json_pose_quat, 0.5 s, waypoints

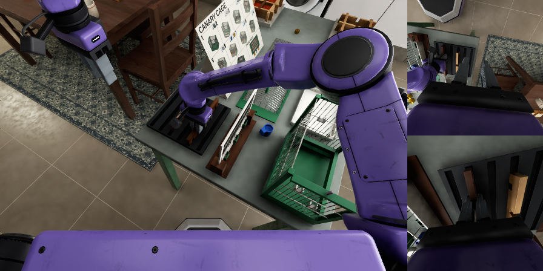R 486 24 40, 0 0 -100, 51 86 0, 11. L 470 239 309, 0 0 -100, 52 85 0, 30. Base. Head 0 60. Camera 117 0 631, 50 0 -87, 0 -100 0
{"right": {"position": [0.486, 0.024, 0.040], "rotation": [0.002, -0.264, -0.965, 0.000], "gripper": 0.011}, "left": {"position": [0.470, 0.239, 0.309], "rotation": [0.002, -0.272, -0.962, 0.001], "gripper": 0.030}, "base": [0.000, 0.000, 0.000], "head": [-0.001, 1.050]}

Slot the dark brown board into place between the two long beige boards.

{"right": {"position": [0.487, 0.023, 0.225], "rotation": [0.001, -0.264, -0.965, 0.000], "gripper": 0.000}}
